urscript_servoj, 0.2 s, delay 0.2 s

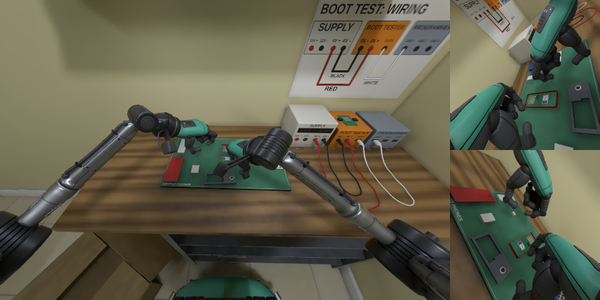R joints 43 30 -46 126 24 -88 32, 466 -40 62, 9 -4 -100, 90 43 6, 29, tips 16 16 107, 16 77 108, 6 43 74, -9 40 66, -21 39 60. L joints 48 40 -38 109 65 -63 -15, 534 72 82, 15 -14 -98, -52 83 -20, 11, tips 18 -29 107, 17 -65 108, 6 -43 74, -10 -40 66, -22 -39 59. Torso joints 205. Base. Head 0 36. Camera 162 0 454, 70 0 -72, 0 -100 0
servoj([0.7432, 0.5303, -0.8015, 2.1959, 0.4135, -1.5356, 0.5553]) # right
rq_move(177) # right
set_thumb([0.016, 0.016, 0.107]) # right
set_index([0.016, 0.077, 0.108]) # right
set_middle([0.006, 0.043, 0.074]) # right
set_ring([-0.009, 0.040, 0.066]) # right
set_little([-0.021, 0.039, 0.060]) # right
servoj([0.8340, 0.6976, -0.6582, 1.9041, 1.1324, -1.1062, -0.2568]) # left
rq_move(226) # left
set_thumb([0.018, -0.029, 0.107]) # left
set_index([0.017, -0.065, 0.108]) # left
set_middle([0.006, -0.043, 0.074]) # left
set_ring([-0.010, -0.040, 0.066]) # left
set_little([-0.022, -0.039, 0.059]) # left
set_torso([0.205])
set_base([0.000, 0.000, 0.0000])
set_head([0.0000, 0.6275])

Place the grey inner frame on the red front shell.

servoj([0.7518, 0.4076, -0.8713, 2.1476, 0.2588, -1.6745, 0.7643]) # right
set_index([0.016, 0.078, 0.108]) # right
set_ring([-0.010, 0.040, 0.066]) # right
set_little([-0.021, 0.040, 0.059]) # right
servoj([0.8751, 0.7617, -0.6510, 1.8747, 1.3169, -1.1645, -0.6441]) # left
set_thumb([0.018, -0.028, 0.107]) # left
set_ring([-0.010, -0.041, 0.065]) # left
set_little([-0.021, -0.039, 0.059]) # left
